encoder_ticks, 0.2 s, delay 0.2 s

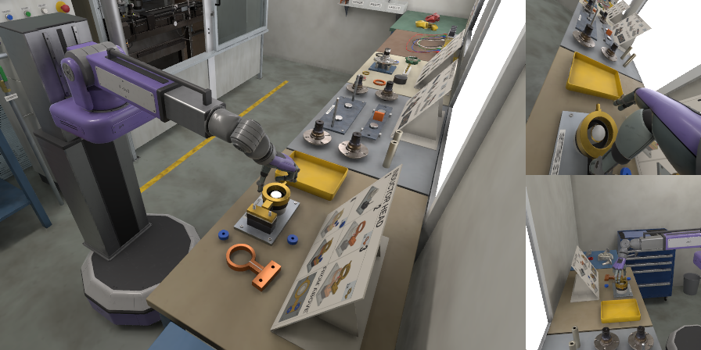R joints 5 87 128 34 -72 -70, 699 52 979, 0 -1 -100, 51 86 -1, 93, tips 15 -10 122, 24 104 119, 7 105 123, -8 31 78, -18 32 71. Torso joints 711. Camera 1012 -617 1594, -37 69 -62, 86 50 4
2102,3039,128,2439,1226,1246,93,15,-10,122,24,104,119,7,105,123,-8,31,78,-18,32,71,711

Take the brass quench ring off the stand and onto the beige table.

2102,3003,129,2446,1255,1224,93,15,-10,122,24,104,118,7,105,123,-8,31,77,-18,32,71,712
